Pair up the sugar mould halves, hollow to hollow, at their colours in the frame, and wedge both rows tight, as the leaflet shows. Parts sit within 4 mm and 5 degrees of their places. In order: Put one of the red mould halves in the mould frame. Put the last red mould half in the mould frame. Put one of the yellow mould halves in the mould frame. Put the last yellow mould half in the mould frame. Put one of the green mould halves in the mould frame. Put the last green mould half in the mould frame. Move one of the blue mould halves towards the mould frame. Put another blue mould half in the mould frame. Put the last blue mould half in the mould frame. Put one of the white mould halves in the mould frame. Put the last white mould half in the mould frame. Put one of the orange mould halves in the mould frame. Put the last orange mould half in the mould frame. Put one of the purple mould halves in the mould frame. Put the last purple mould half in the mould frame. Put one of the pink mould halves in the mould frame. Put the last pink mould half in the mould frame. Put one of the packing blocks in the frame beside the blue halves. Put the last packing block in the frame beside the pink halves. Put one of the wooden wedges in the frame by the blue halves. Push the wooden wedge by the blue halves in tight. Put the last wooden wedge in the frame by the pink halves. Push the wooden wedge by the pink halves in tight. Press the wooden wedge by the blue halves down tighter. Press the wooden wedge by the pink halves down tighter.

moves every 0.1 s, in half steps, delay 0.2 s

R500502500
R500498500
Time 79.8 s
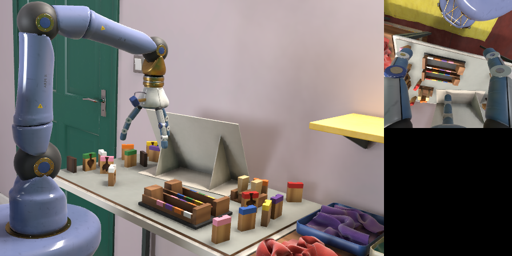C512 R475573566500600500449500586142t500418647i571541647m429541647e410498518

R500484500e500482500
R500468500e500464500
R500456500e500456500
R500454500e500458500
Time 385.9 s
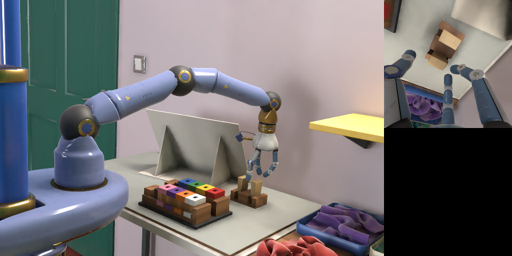C512 R568613623498600505568498573053t500425647i512507647m488507647e493535596

R502522494
R500526494502500500500
R498524496
R496520498
R498516498
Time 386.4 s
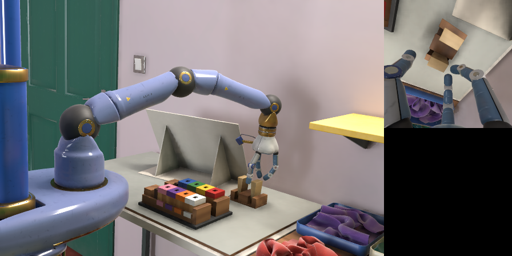C512 R568617622498600505568498573053t500425647i512507647m488507647e494536596

hold
hold
hold
hold
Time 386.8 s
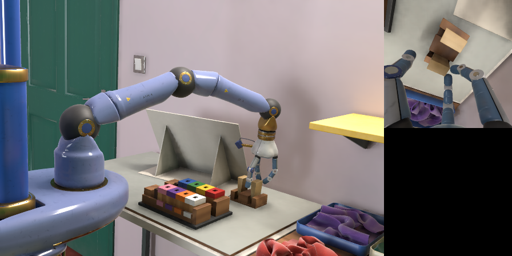C512 R568619622498600506568498573053t500425647i512507647m488507647e494536596

hold
R500504498
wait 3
R498506500t500501500
R498508502
hold
R500504500
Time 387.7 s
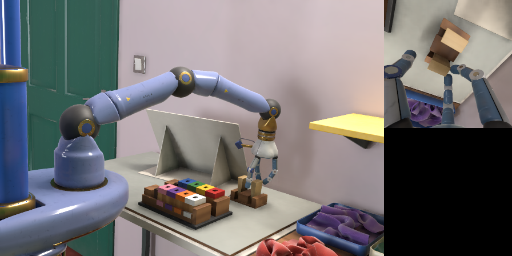C512 R568620622498600506568498573052t500425647i512507647m488507647e493536596

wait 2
Rt500510501i496497500m505497500
Rt500518503
Rt500518503i496497500
Rt500518501
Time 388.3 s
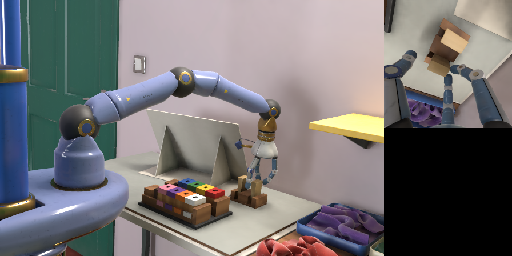C512 R568620622498600506568498573045t500431647i510506647m490506647e494536596

Rt500518500
Rt500518499
Rt500518498i499499499
Rt500518497i498496498m501496498
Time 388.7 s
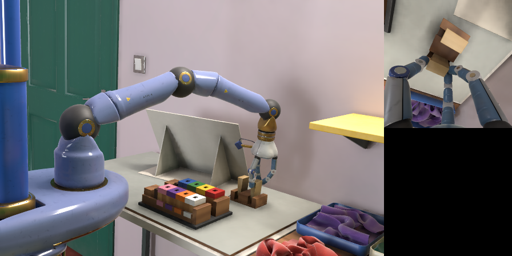C512 R568620622498600506568498573028t500453650i508505647m493505647e494536596

Rt500518496i498492496m500492497
Rt500518496i497489496m501490497
Rt500518496i495488495m503489496
Rm505488495
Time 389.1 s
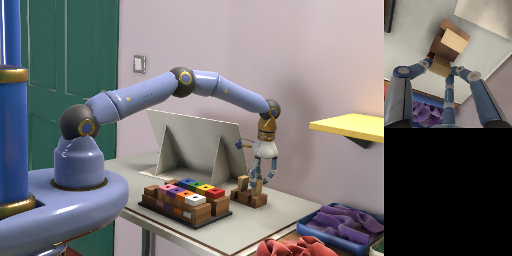C512 R568620622498600506568498573028t500458649i507509647m492509647e494536596

R500502500
R500494500
R500482500
R500472500
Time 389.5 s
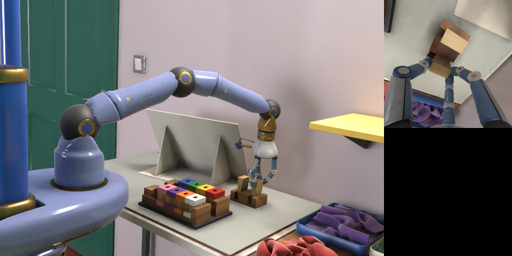C512 R568619622498600506568497573027t500458649i507508647m493508647e493535596

R498464500e492488504
R496452498
R488444493
R463448474498498500500
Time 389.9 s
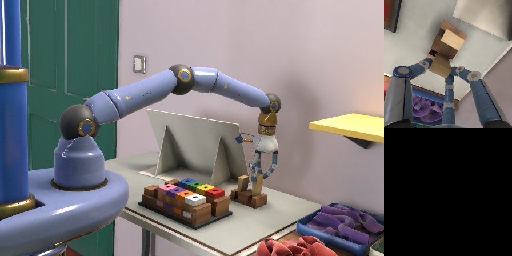C512 R568612622498600506568497573027t500458649i507508647m493508647e492532596

R434460456
R416468455496498498500
R410476467
R402486491494500500500
